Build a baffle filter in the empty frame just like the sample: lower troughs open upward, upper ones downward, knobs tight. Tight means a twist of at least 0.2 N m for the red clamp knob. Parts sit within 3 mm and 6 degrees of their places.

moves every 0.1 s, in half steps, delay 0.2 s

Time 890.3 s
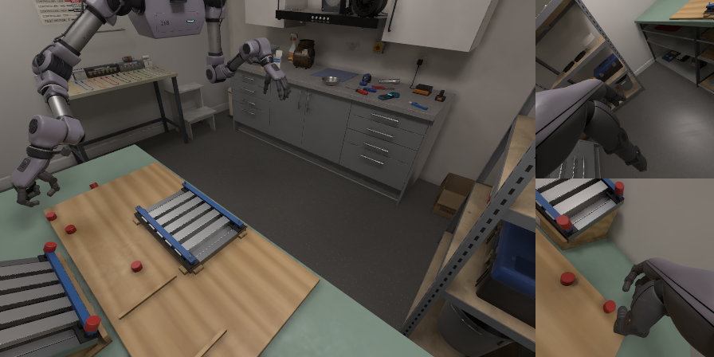C536 R327637404500600500453500412015t516525608i523567610m505543574r489541566l473537559e305563497 L507605567500600500427500568096t515512623i526395624m505394625r484394622l460398603e429596619

B494496504
hold
hold
hold
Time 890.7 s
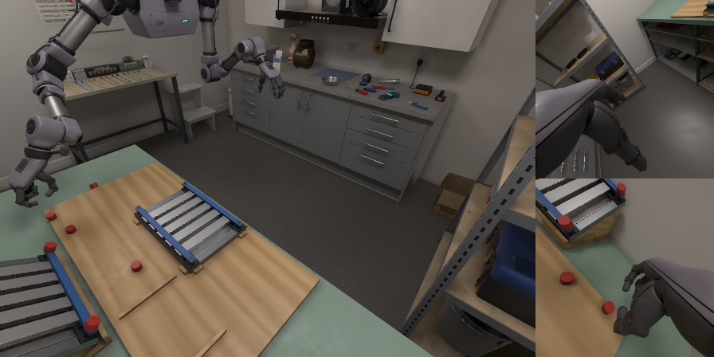C536 R326637403500600500455500411015t516525608i523567610m505543574r489541566l473537559e303563497 L503605570500600500425500566096t515512623i526395624m505394625r484394622l460398603e425596621

hold
hold
Rt500500501i500501502m500500501
Rt500496506i500508509m500501509
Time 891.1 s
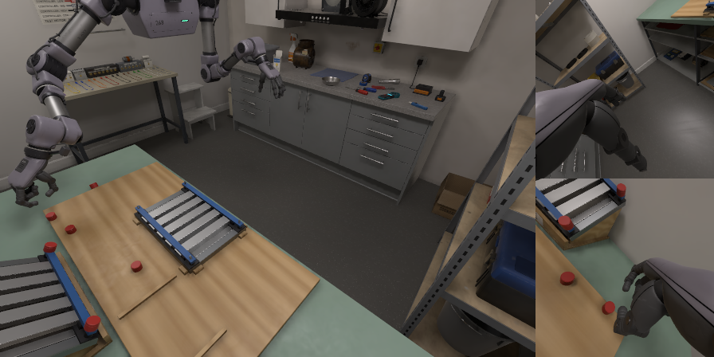C536 R326637403500600500455500411015t516525608i523567610m505543574r489541566l473537559e303563497 L504605570500600500425500566096t515512623i526395624m505394625r484394622l460398603e425596620

Rt499482514i502522515m500512532
Rt500473514i502528512m500541546
Rt500470507i502523505m500554537
Ri501515499m500546517
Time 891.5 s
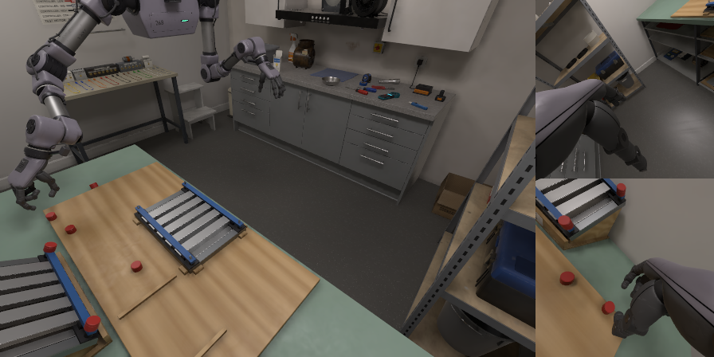C536 R326637403500600500455500411051t515508623i524590625m505557609r489541566l473537559e303563497 L504605570500600500425500566096t515512623i526395624m505394625r484394622l460398603e425596620

Rm500525503
Rt500497499m500511500
hold
R500504500t500505501i500499500m500498499
